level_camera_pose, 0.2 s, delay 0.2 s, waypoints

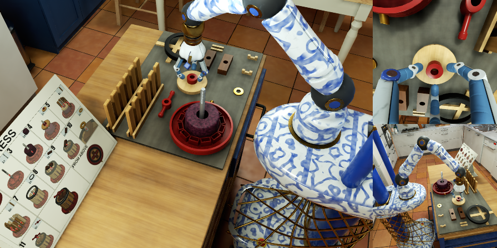R 20 873 916, 0 100 0, -75 0 66, 55, tips 0 -36 147, 31 18 147, -31 18 147. Base. Camera 938, 0 79 62, 100 0 0
R505718479500600500425500566055t500500500i500500500m500500500 B500500500

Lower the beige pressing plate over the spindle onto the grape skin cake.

R505723479499600500425500566056
